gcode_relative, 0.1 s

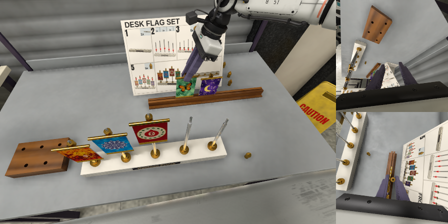R 575 -160 146, 1 34 -94, 100 -3 0, 22. L 462 411 263, 42 -53 -74, 78 62 0, 51. Base. Head -10 55. Camera 141 -12 552, 56 -10 -82, -17 -99 0

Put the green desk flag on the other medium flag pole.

T1 G91 G1 X-0.3 Y-0.1 Z2.7 A0.0 B0.0 C0.0 S0.0
